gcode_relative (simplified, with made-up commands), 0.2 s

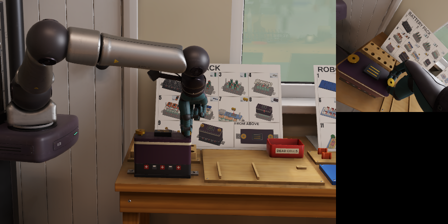R 512 16 117, 0 0 -100, -16 99 0, 16, tips 12 29 124, 23 60 125, 6 60 125, -10 41 57, -21 41 52. Base. Camera 734 -1326 475, -20 96 -22, 98 20 1

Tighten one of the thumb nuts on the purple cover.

G91 G1 X0.0 Y0.0 Z0.0 A0.2 B-0.4 C-4.2 S0.9
M100 (thumb) 1.2 0.5 0.7
M100 (little) -0.2 0.5 -0.9
